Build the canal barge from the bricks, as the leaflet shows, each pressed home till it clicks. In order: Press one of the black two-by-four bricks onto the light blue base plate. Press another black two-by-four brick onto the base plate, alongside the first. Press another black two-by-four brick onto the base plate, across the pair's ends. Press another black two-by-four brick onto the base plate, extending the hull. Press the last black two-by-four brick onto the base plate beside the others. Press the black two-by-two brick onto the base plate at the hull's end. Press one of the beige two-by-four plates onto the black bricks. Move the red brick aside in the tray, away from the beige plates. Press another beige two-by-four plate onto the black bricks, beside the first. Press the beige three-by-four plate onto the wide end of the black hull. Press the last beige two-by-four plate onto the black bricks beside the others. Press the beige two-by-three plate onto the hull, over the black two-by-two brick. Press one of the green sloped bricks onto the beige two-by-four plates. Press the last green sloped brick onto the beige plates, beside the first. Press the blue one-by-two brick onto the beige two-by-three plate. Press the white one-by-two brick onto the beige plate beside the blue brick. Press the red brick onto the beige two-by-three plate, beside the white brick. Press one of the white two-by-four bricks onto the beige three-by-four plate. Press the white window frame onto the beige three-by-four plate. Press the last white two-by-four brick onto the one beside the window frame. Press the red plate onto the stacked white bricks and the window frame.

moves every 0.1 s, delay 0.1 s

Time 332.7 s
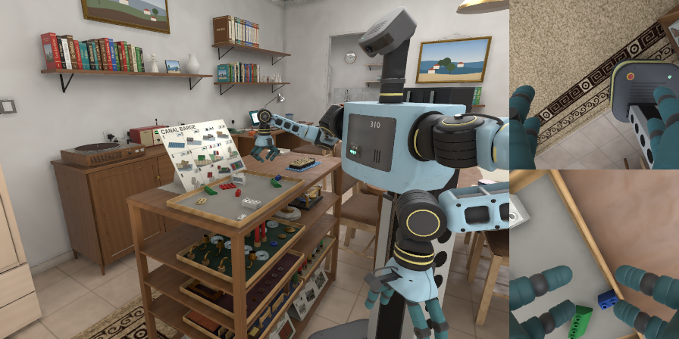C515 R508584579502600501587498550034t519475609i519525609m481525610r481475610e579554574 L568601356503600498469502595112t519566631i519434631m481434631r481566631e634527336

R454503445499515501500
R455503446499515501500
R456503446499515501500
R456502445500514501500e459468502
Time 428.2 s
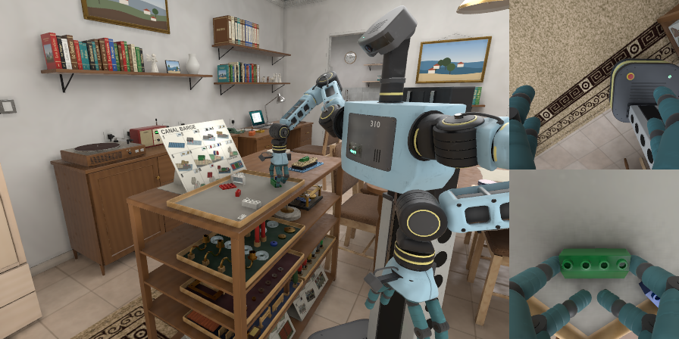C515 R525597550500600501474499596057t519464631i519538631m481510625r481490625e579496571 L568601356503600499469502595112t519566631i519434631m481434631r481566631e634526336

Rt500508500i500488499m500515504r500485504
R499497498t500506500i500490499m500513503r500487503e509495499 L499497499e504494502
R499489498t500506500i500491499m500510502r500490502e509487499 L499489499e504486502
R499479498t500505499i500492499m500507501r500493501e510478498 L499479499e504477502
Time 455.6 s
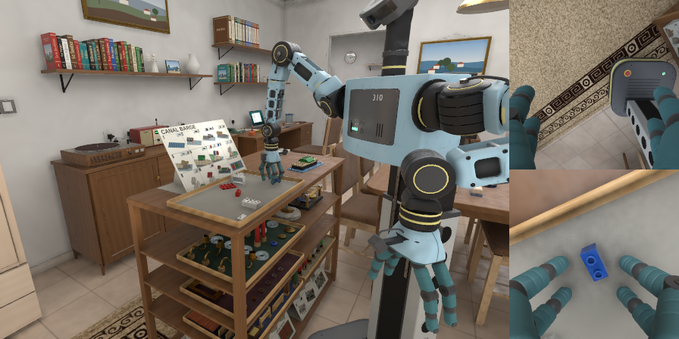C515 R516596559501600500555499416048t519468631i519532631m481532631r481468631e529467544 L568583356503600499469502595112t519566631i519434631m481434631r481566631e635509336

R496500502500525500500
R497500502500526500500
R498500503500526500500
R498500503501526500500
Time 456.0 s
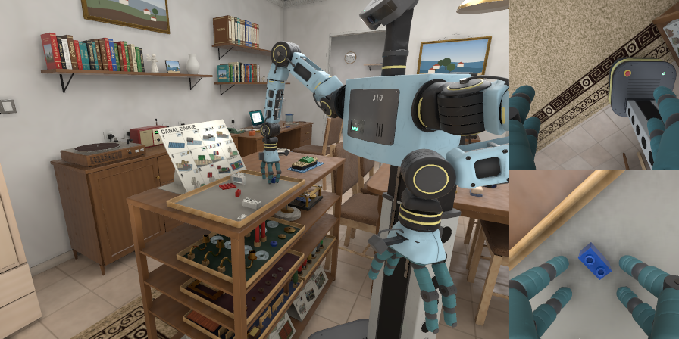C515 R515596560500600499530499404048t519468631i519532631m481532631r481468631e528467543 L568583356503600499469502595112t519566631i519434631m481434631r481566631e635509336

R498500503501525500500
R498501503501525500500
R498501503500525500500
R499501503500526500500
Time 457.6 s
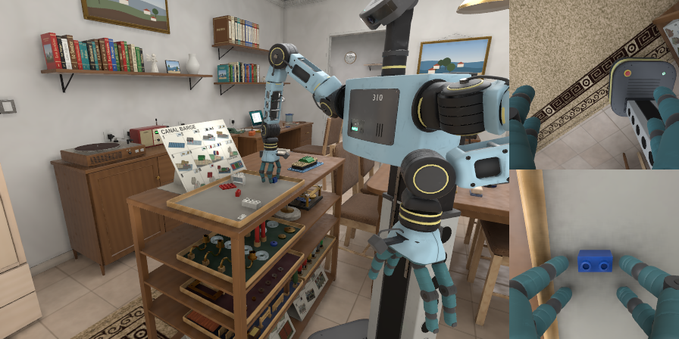C515 R516597564500600500449500414048t519468631i519532631m481532631r481468631e526468541 L568583356503600499469502595112t519566631i519434631m481434631r481566631e635509336

hold
R500501498
R501501497
hold
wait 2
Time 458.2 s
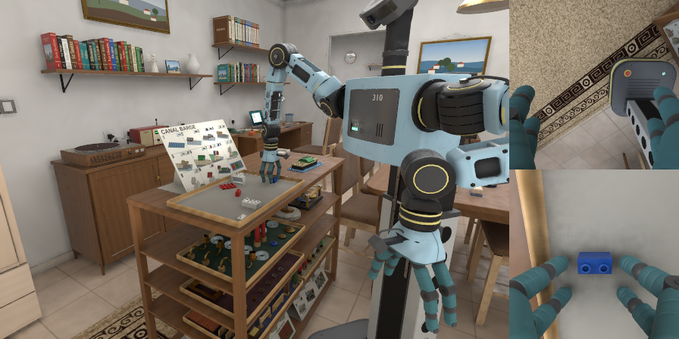C515 R517597563500600500449500414048t519468631i519532631m481532631r481468631e526468542 L568583356503600499469502595112t519566631i519434631m481434631r481566631e635509336

Rt500506500i500494500m500494500r500506500
Rt500512500i500488500m500488500r500512500
Rt500512500
Rt500503500i500495500m500494499r500506499
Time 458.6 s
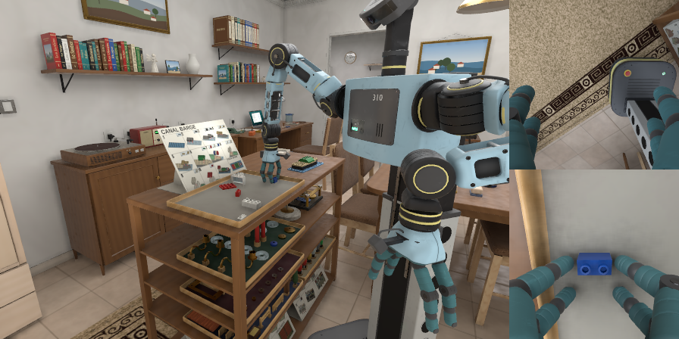C515 R517597563500600500449500414030t519477631i519524631m481523631r481477631e526468542 L568583356503600499469502595112t519566631i519434631m481434631r481566631e635509336

Rt500510497i500484496m500483495r500516495
Rt500515494i500475490m500476490r500524490
Ri500477491r500521491
Rt500516495i500477491m500487495r500513495
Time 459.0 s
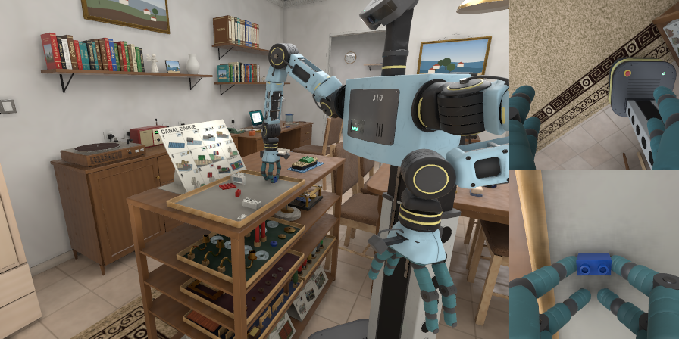C515 R517597563500600500449500414026t519479630i519521631m481507626r481493626e526468542 L568583356503600499469502595112t519566631i519434631m481434631r481566631e635509336

Rt500513496i500480493m500496499r500504499
Rt500511497i500482494m500498500r500502500
Rt500510497i500485495m500501500r500500501
Rt500508498i500487496m500502501r500498501
Rt500507499i500488497m500503501r500497501
Rt500506499i500490497m500504501r500496501
R499499499m500504501
R499497499t500505499i500491498r500496502
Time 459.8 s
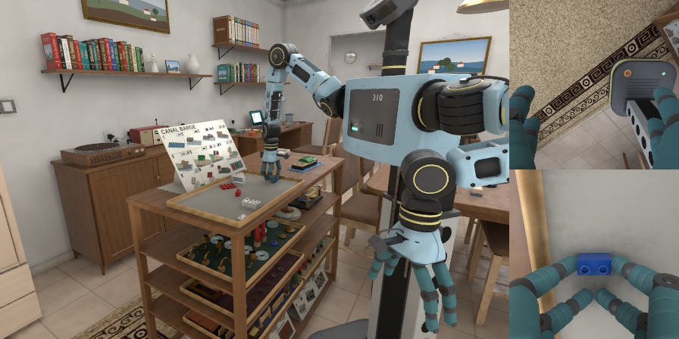C515 R517597563500600500449500414027t519479631i519522631m481509627r481491628e526468542 L568583356503600499469502595112t519566631i519434631m481434631r481566631e635509336

R499494498i500492498m500503501r500497501
R499491498t500506499i500491498m500501501r500499501
R498491498
R498493499
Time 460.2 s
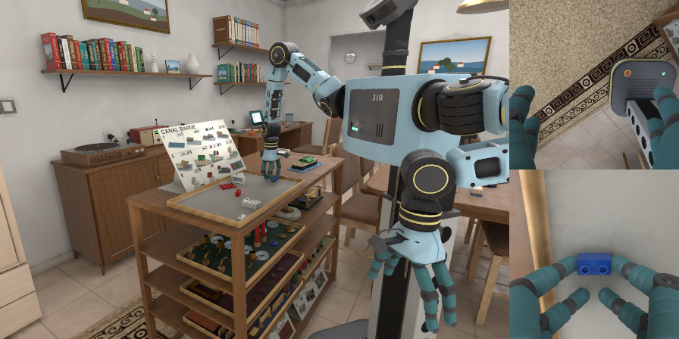C515 R517596563500600500449500414027t519478631i519522631m481512628r481488629e527467541 L568583356503600498469502595112t519566631i519434631m481434631r481566631e635509336

R499494500e511495508
R501493501t500504499i500493498m500502501r500498501
R503491504t500503499i500494498m500503501r500496501e517493513
R506490506i500495499m500504501
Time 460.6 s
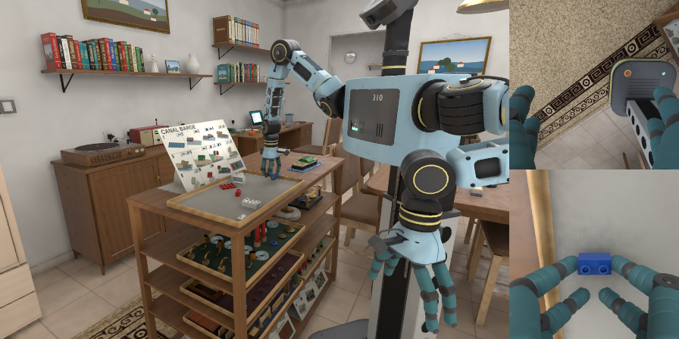C515 R517593563500600500449500414027t518479631i519522631m481512629r481488629e528465540 L568583356503600499469502595112t519566631i519434631m481434631r481566631e635509336

R509490509t500502500m500504501r500496501e521492515
R511490512500501499500t500503499m500502500r500499500
R514490516500503499500t500505499i500492498m500499500r500501500
R516490519500505500500m500498499r500502499
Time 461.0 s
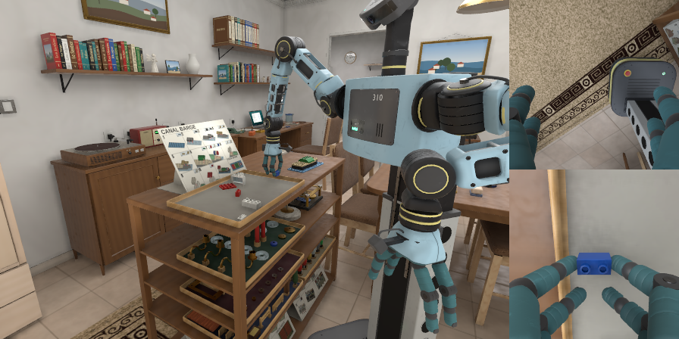C515 R519590566500600500449500414028t518478631i519522631m481516630r481484630e533462542 L568583356503600499469502595112t519566631i519434631m481434631r481566631e635509336

R518490522501507500500t500506498i500490497m500496499r500504499
R520490525501509500500r500503499
R522491527501512500500t500505499i500491498m500498500
R522492529501515500500r500500499
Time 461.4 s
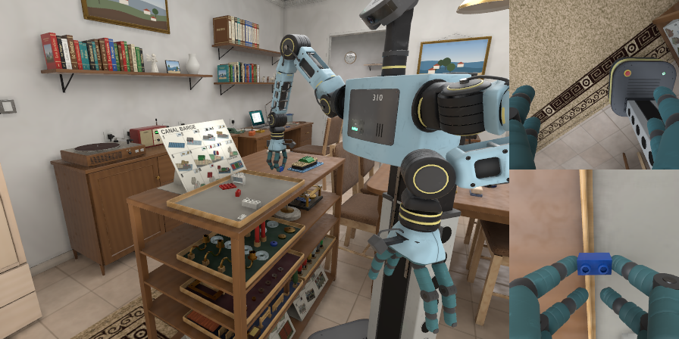C515 R525586573500600500444500417027t519479631i519522631m481513629r481487629e538460544 L568583356503600499469502595112t519566631i519434631m481434631r481566631e635509336

R523493529500518500500m500501500r500499500
R523494529500521499500i500492498
R524495529501523499500t500504499i500493498m500502500r500498501
R524496529501524500500i500494498m500502501r500498501
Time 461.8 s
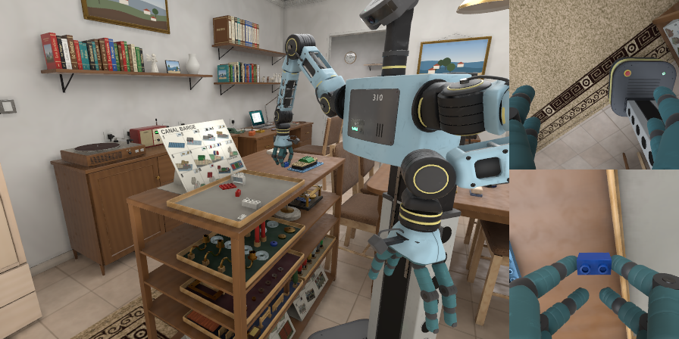C515 R533584583500600499430499429027t518478631i519522631m481513629r481487629e543460548 L568583356503600499469502595112t519566631i519434631m481434631r481566631e634509336

R524496530501524500500r500498501
R523496531501524500500
R523496531501524500500
R523496530501525500500
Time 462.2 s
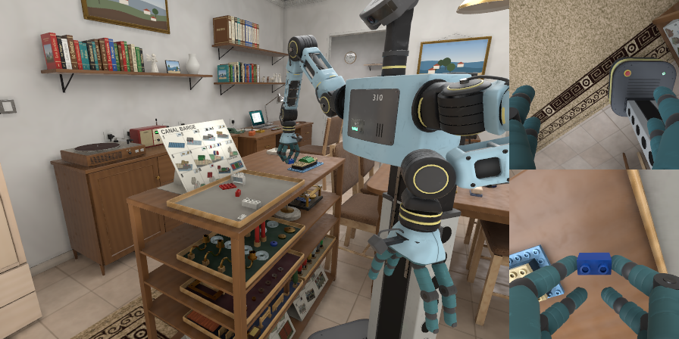C515 R540582593499600500414499449028t518478631i519522631m481515630r481485630e545461551 L568583356503600499469502595112t519566631i519434631m481434631r481566631e634509336

R524497530501525500500
R524497530501525500500
R525497530501524500500
R525497530501524500500
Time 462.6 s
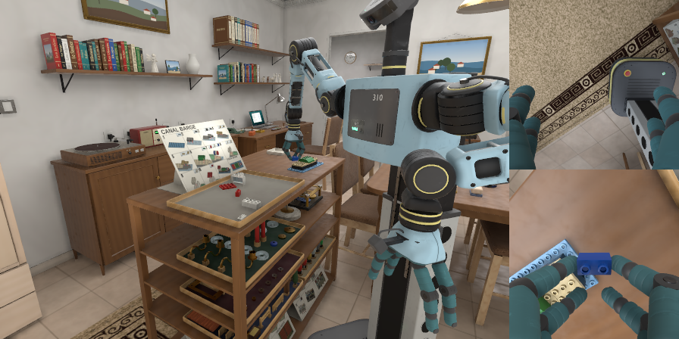C515 R548581602499600500403499474028t518478631i519522631m481515630r481485630e547463555 L568583356503600499469502595112t519566631i519434631m481434631r481566631e634509336

R525497529501524500500
R525498529501525500500
R525498530501525500500
R525499530501525500500
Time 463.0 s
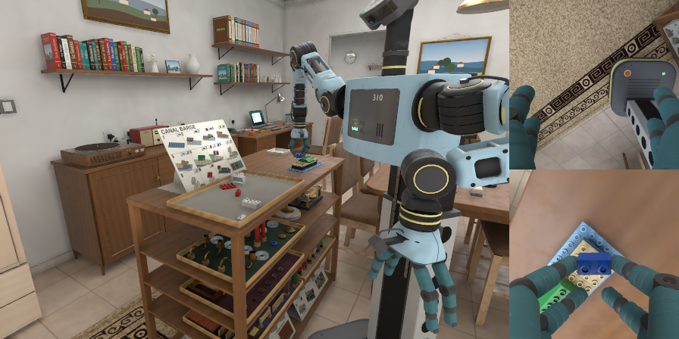C515 R556580612499600501400499500028t518478631i519522631m481515630r481485630e548467559 L568583356503600499469502595112t519566631i519434631m481434631r481566631e634509336

R525499530501524500500
R525499530501524500500
R525500530501524500500
R525501530501524500500
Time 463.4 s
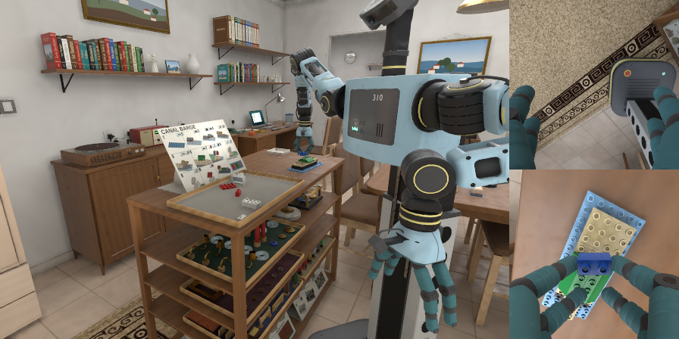C515 R564580622499600501404499527028t518478631i519522631m481515630r481485630e548472564 L568583356503600499469502595112t519566631i519434631m481434631r481566631e634509336

R525501529501522500500
R523501527501520500500
R522502525501518500500
R520504522501515500500
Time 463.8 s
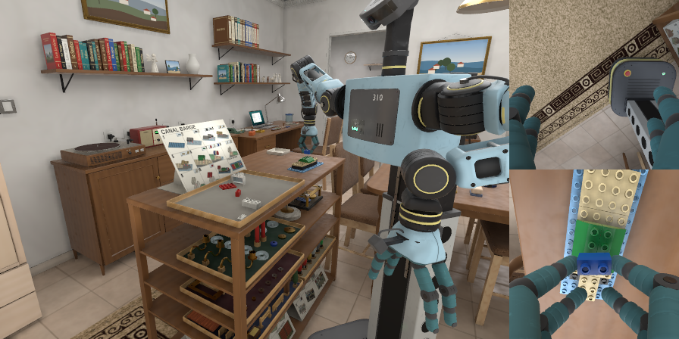C515 R572580632499600501413499550028t518478631i519522631m481515630r481485630e550480569 L568583356503600499469502595112t519566631i519434631m481434631r481566631e634509336

R517507519501512500500
R513510515501509501500
R510512510501506500500
R507513505501504500500
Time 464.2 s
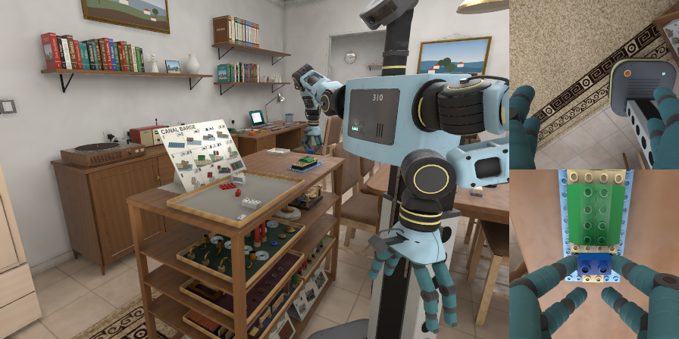C515 R578582639499600501422498562028t518478631i519522631m481515630r481485630e553488574 L568583356503600499469502595112t519566631i519434631m481434631r481566631e634509336

R504513501
R501511499
R500509497
hold
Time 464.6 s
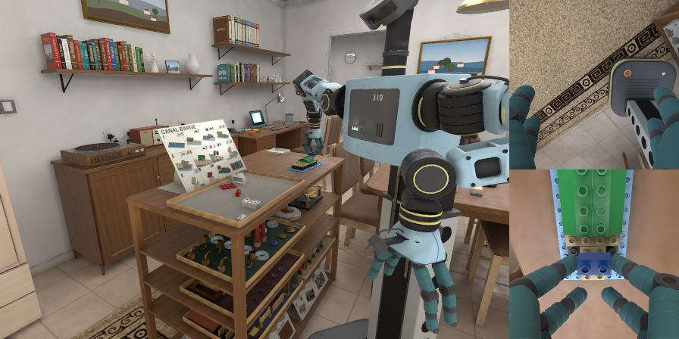C515 R580586642499600501423498564028t518478631i519522631m481515630r481485630e554493576 L568583356503600499469502595112t519566631i519434631m481434631r481566631e634509336

hold
hold
hold
hold
hold
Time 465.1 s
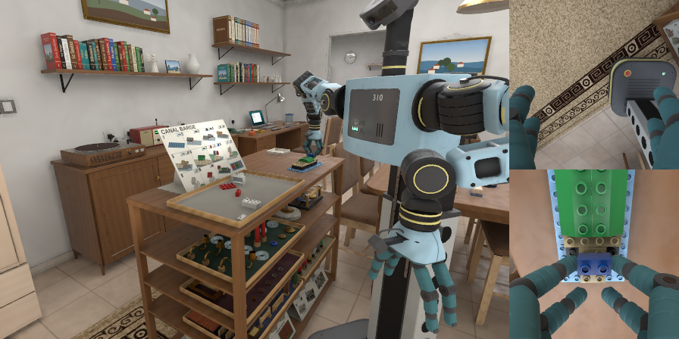C515 R580587642499600502423498564028t518478631i519522631m481515630r481485630e554494576 L568583356503600499469502595112t519566631i519434631m481434631r481566631e634509336

hold
R500499496
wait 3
R499500495
R499501495499500500500
R499502495498500499500
R499502494
R499503494
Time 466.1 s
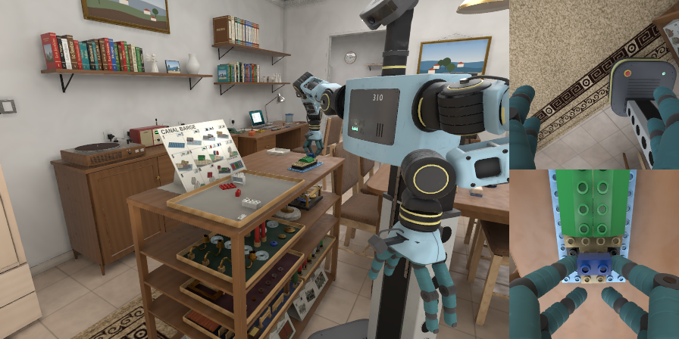C515 R580588642499600500423499564028t518478631i519522631m481515630r481485630e554495576 L568583356503600499469502595112t519566631i519434631m481434631r481566631e634509336

R499502495
R499502495500501500500
R499502496
R499502495
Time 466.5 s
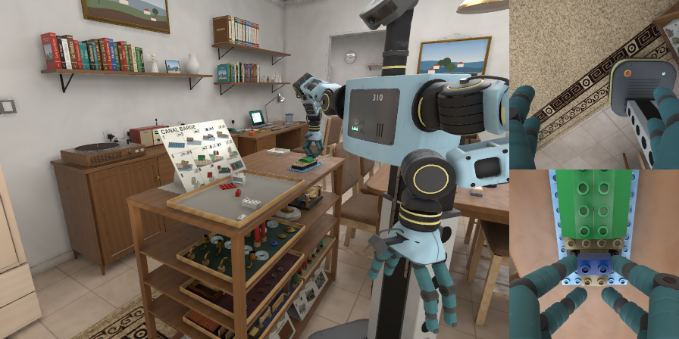C515 R580589642499600500423500564028t518478631i519522631m481515630r481485630e554496576 L568583356503600499469502595112t519566631i519434631m481434631r481566631e634509336

R500502495e499520503
hold
hold
Ri500493498
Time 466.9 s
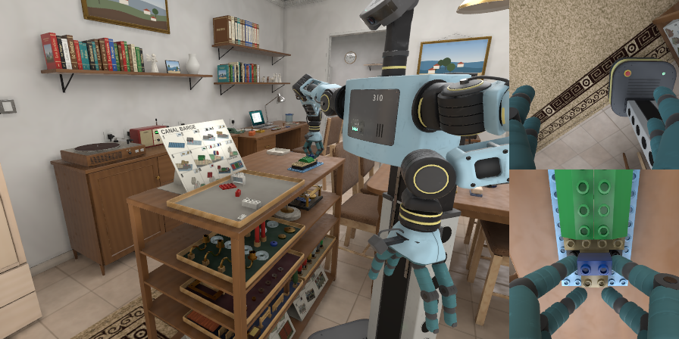C515 R580590642499600499423500564028t518479631i519522631m481515630r481485630e554498576 L568583356503600499469502595112t519566631i519434631m481434631r481566631e634509336

Rm500499499r500501499
R499500496i500492498
Rt500504499
Rt500505499i500491498m500499500r500501500
Rm500498500r500501500
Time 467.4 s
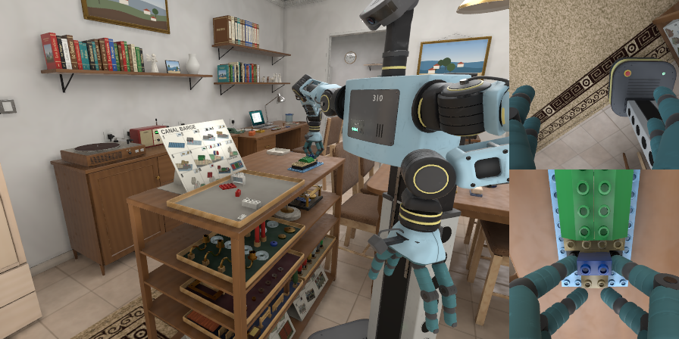C515 R580590642499600499423500564027t519479631i519522631m481514629r481486629e553498576 L568583356503600499469502595112t519566631i519434631m481434631r481566631e634509336

Ri500490498r500502500
R498499495i500491498r500501500
Ri500492498m500501500e499516503
Rt500504499i500493498r500498500
Ri500494499m500503501r500497501
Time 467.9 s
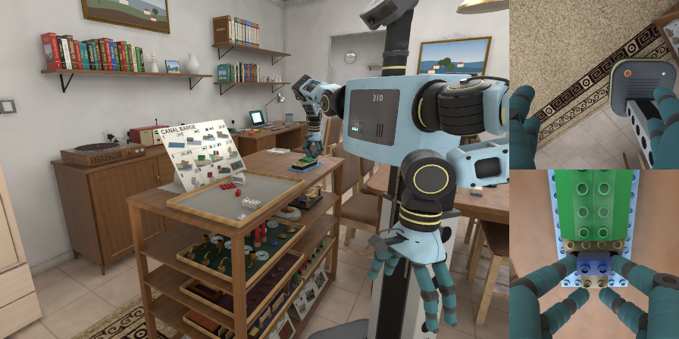C515 R580590641499600499423500564027t518478631i519522631m481513629r481487629e553498576 L568583356503600498469502595112t519566631i519434631m481434631r481566631e634509336

Rt500503499i500495499
hold
Rt500504499i500494498
Ri500493498
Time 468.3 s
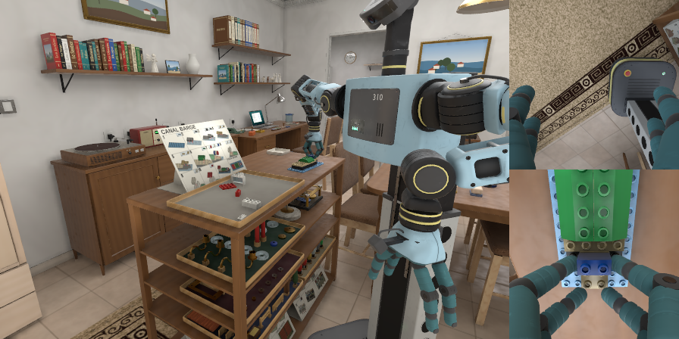C515 R580590641499600499423500564028t518478631i519523631m481515630r481485630e552498576 L568583356503600499469502595112t519566631i519434631m481434631r481566631e634508335

Rm500499500r500501500
Rt500505499m500499499
Rt500504499i500494498
Rt500501500i500498500m500501500
Rt500499500i500501500m500502501r500498500
Rt500496500i500503500m500504501r500496500
Rt500495500i500505500m500506501r500493501
Rt500490500i500510500m500514501r500486501
Rt500494500i500507500
Rm500510500
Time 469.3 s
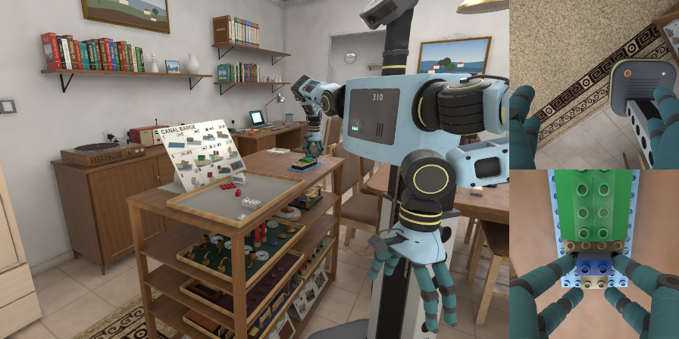C515 R580590641499600499423500564039t518472631i519527631m481521631r481479631e552498576 L568583356503600499469502595112t519566631i519434631m481434631r481566631e634508336

Ri500501500r500495500
hold
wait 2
R499496496
R499492496
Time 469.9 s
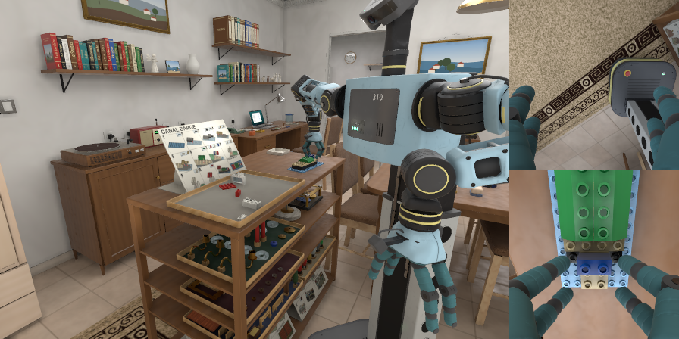C515 R580590641499600499423500564046t518469631i519531631m481531631r481469631e552498576 L568583356503600499469502595112t519566631i519434631m481434631r481566631e634508336

R499487496
R499484496
R499484496501500500500
R499486496
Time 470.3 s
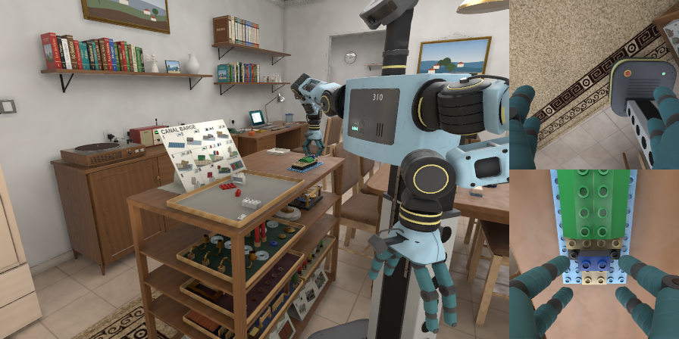C515 R580587641499600499423500564046t518469631i519531631m481531631r481469631e552496576 L568583356503600498469502595112t519566631i519434631m481434631r481566631e634508336

R499490496
R499494497501501500500
hold
Rt500505500i500495500m500495500r500505500
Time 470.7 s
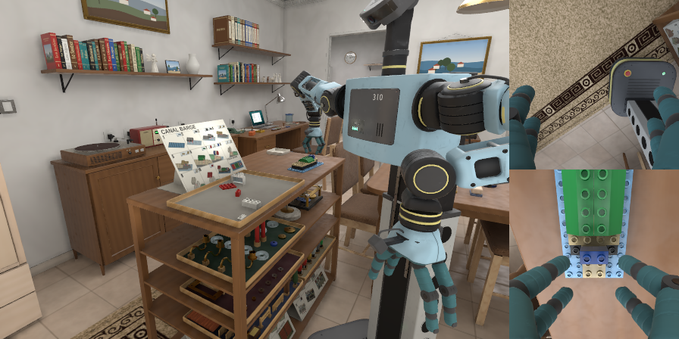C515 R580583641499600500423499564046t518469631i519531631m481531631r481469631e551494575 L568583356503600499469502595112t519566631i519434631m481434631r481566631e634508336

hold
Rt500506500i500495500r500505500
Rt500506500i500494500m500495500r500505500
Rt500506500i500494500m500495500r500505500
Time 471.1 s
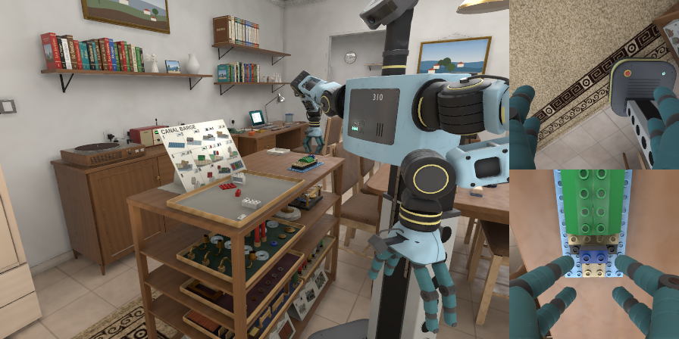C515 R580583641499600500423499564038t518474631i519527631m481527631r481473631e551494575 L568583356503600499469502595112t519566631i519434631m481434631r481566631e634508336

Rt500506500i500494500r500505500
Rt500506500i500494500m500495500r500505500
Rt500506500i500494500m500496500r500505500
R500499496t500506500i500494500m500496500r500505500
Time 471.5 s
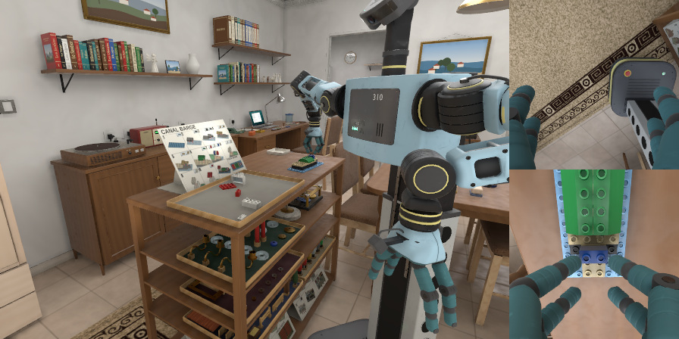C515 R580583641499600500423499564024t518481631i519521631m481522631r481479631e551494575 L568583356503600499469502595112t519566631i519434631m481434631r481566631e634508336

Rt500506499i500494499m500496500r500505500
Rt500506499i500494499m500496500r500505500
Rt500506500i500494500m500496500r500505500
Rm500496500r500505500
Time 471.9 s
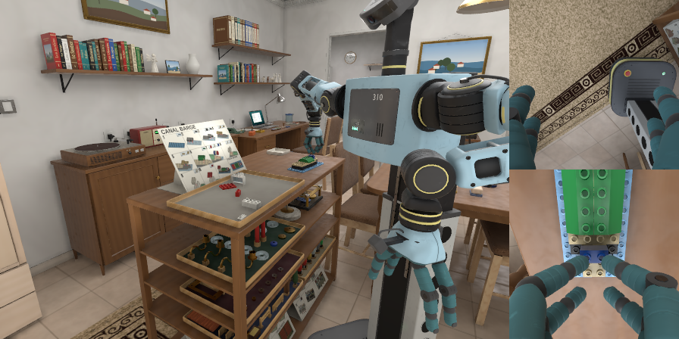C515 R580583641499600500423499564010t518488631i519514631m481517631r481484631e551494575 L568583356503600499469502595112t519566631i519434631m481434631r481566631e634508336

Rt500504500i500496500m500496500r500505500
Rt500504500i500495500m500496500r500505500
Ri500495500m500496500r500505500
Ri500495500m500496500r500505500
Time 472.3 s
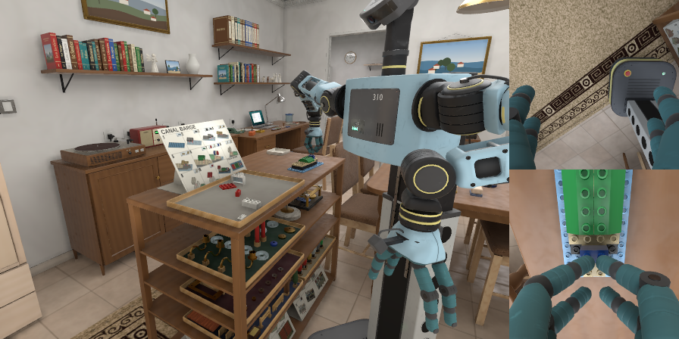C515 R580583641499600500423499564000t518494631i519509631m481513631r481490631e551494575 L568583356503600499469502595112t519566631i519434631m481434631r481566631e634508336

Rm500496500r500505500
Rt500505498i500494497m500496498r500504498
Rt500512494i500483491m500486493r500514492
Rt500519490i500473483m500476486r500524485
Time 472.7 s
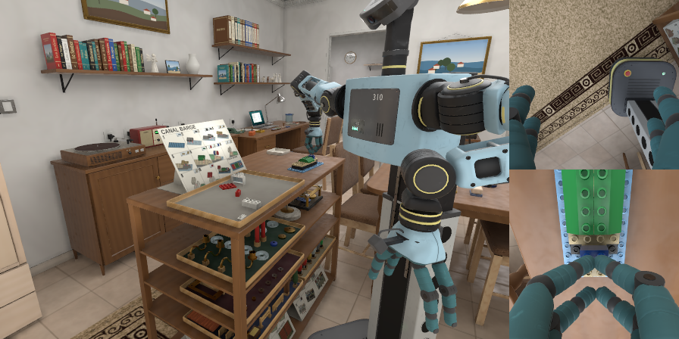C515 R580583641499600500423499564000t518495631i519507631m481508630r481496630e551494575 L568583356503600499469502595112t519566631i519434631m481434631r481566631e634508336

Rt500523485i500467476m500470480r500529479
Rt500522486
R499500496
R499502496
R499505496
R499507496
R499509497
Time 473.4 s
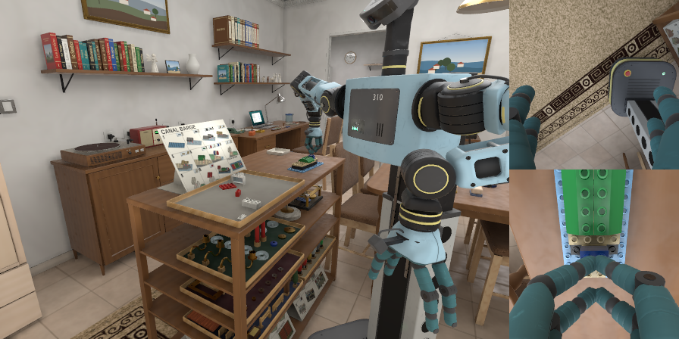C515 R580584641499600500423499564000t518497630i519506631m481506629r481497629e551494575 L568583356503600499469502595112t519566631i519434631m481434631r481566631e634508336

R499509497
R499510496i500467477
R499510496
R499512496
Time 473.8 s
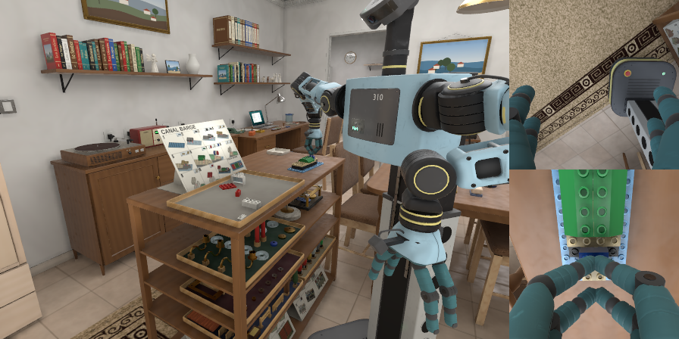C515 R580585641499600501423499564000t518496630i519506631m481506629r481497629e552496576 L568583356503600499469502595112t519566631i519434631m481434631r481566631e634508335

R499514496
R499515496
R499516497
hold
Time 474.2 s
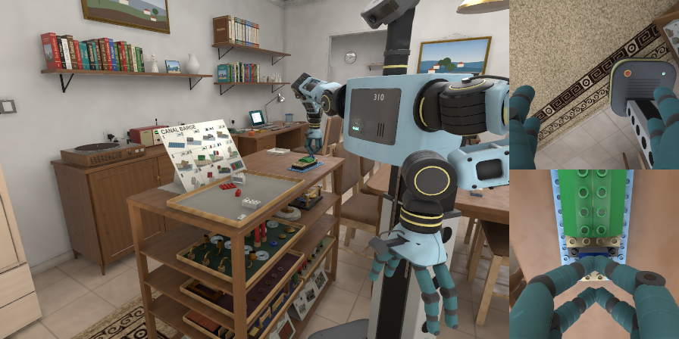C515 R580586641498600501424498564000t518496630i519505630m481506629r481497629e552497576 L568583356503600499469502595112t519566631i519434631m481434631r481566631e634508335

R499516496
hold
R499517496
hold
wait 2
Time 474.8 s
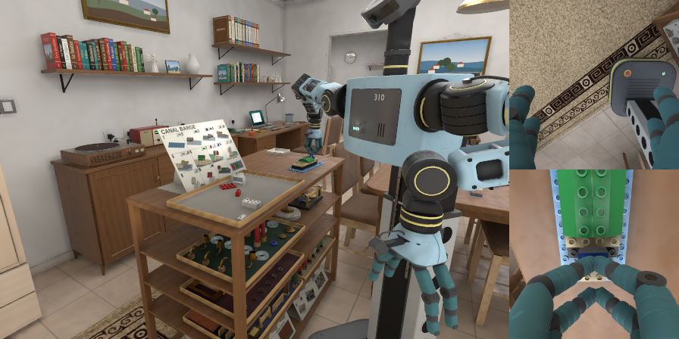C515 R580586642498600501424498564000t518496630i519505629m481506629r481497629e552498576 L568584356503600499469502595112t519566631i519434631m481434631r481566631e634509335

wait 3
R499502498i500469479
hold
R499496498
R500489497501499498500
R500487496501496499500
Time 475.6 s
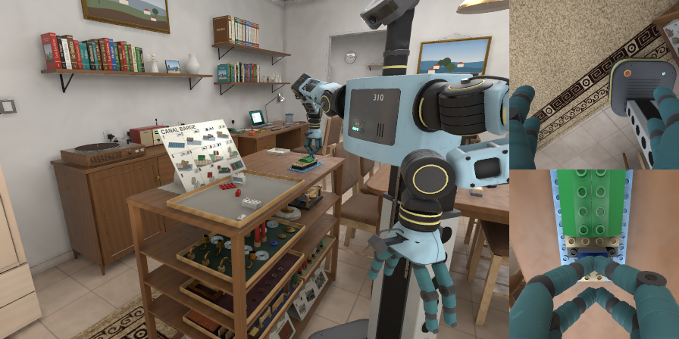C515 R580586642498600500424499564000t518496630i519505630m481506629r481497629e552497576 L568583356503600498469502595112t519566631i519434631m481434631r481566631e634509335

R500487495501492499500i500467478
R499490494501487500500
R497492494501482500500
R495493494500478500500i500467477
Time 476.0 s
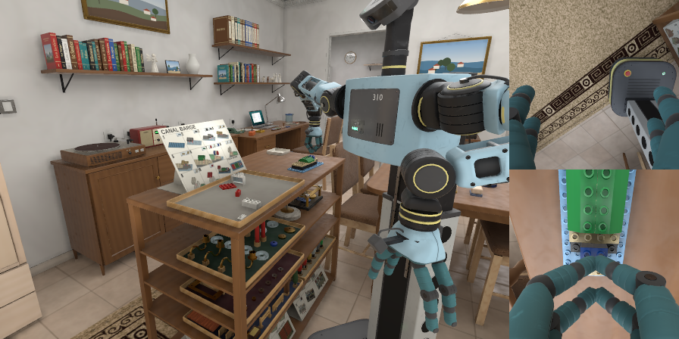C515 R580582642499600500419499558000t518496630i519506631m481506629r481497629e551494575 L568583356503600499469502595112t519566631i519434631m481434631r481566631e634509336

R494492493500476500500
R492492491500475500500
R489492489500475500500
R486492487500475500500
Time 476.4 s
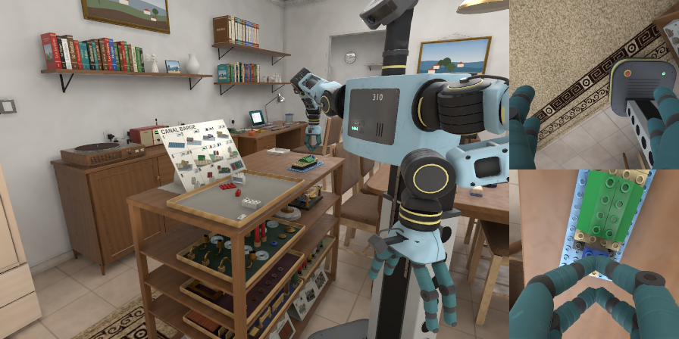C515 R578580641499600500406499533000t518496630i519506631m481506629r481497629e551489573 L568583356503600498469502595112t519566631i519434631m481434631r481566631e634508336

R484492486500476500500
R482493484500476501500
R481493482500475501500
R479493479500475501500
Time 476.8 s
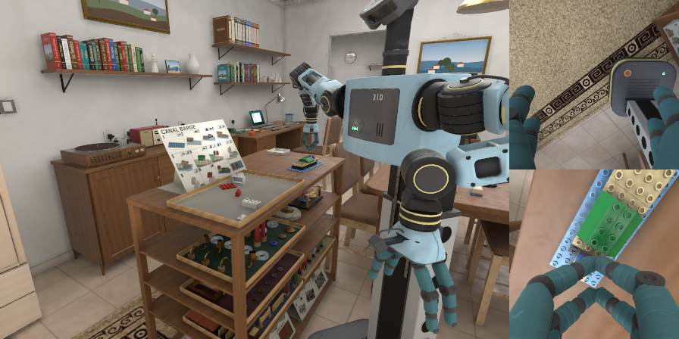C515 R574578638499600500401499510000t518496630i519506631m481506629r481497629e549485571 L568583356503600498469502595112t519566631i519434631m481434631r481566631e634508336

R477493477500475500500
R475494475500475500500
R474494473500475500500
R473495471500475500500
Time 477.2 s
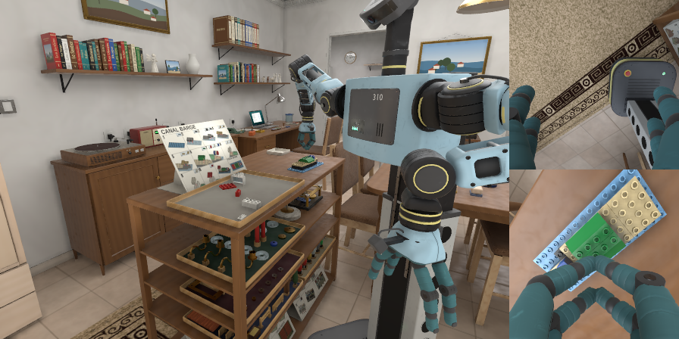C515 R566575631498600500402498479000t518496630i519506631m481506629r481497629e547476566 L568583356503600498469502595112t519566631i519434631m481434631r481566631e634508336

R472495469499475500500
R471496467499475500500
R471496466499475501500
R471496465500475501500
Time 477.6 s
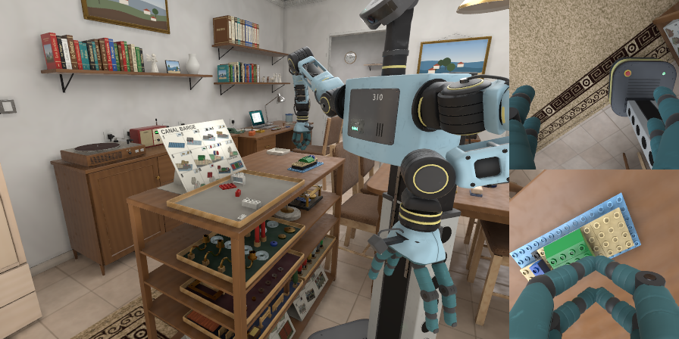C515 R559574623499600499410498457000t518496630i519506631m481506629r481497629e546470561 L568583356503600498469502595112t519566631i519434631m481434631r481566631e634508336

R471497464500475501500
R472498464500475500500
R473498464499475500500t500519489i500470480m500474484r500525483
R474498464499475500500
